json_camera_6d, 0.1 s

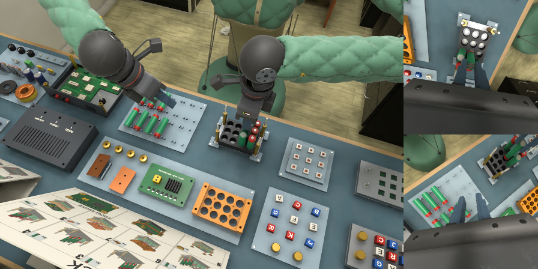R -87 -86 728, 52 35 78, 64 45 -62, 23. L 116 -33 721, 1 52 85, 37 -79 48, 17. Base. Camera 698, -1 -52 -86
{"right": {"position": [-0.087, -0.086, 0.728], "rotation": [0.570, -0.821, -0.015, 0.638, 0.454, -0.622], "gripper": 0.023}, "left": {"position": [0.116, -0.033, 0.721], "rotation": [-0.928, -0.314, 0.200, 0.373, -0.795, 0.479], "gripper": 0.017}, "base": [0.000, 0.000, 0.000]}

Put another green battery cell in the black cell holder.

{"right": {"position": [-0.095, -0.075, 0.737], "rotation": [0.554, -0.824, 0.117, 0.730, 0.413, -0.544], "gripper": 0.023}, "left": {"position": [0.116, -0.031, 0.724], "rotation": [-0.928, -0.315, 0.200, 0.373, -0.794, 0.480], "gripper": 0.000}, "base": [0.000, 0.000, 0.000]}
